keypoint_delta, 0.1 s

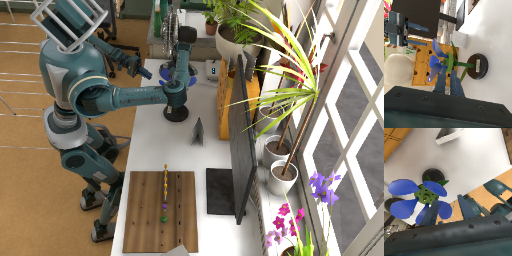R -21 1096 1368, -15 99 7, -40 1 -92, 46. L -158 1165 1512, 84 24 -48, -21 97 12, 11. Base. Camera 2111, 4 71 70, 100 -6 0

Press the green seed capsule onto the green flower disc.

R499504455491500495510500489 L500500500 B500500500
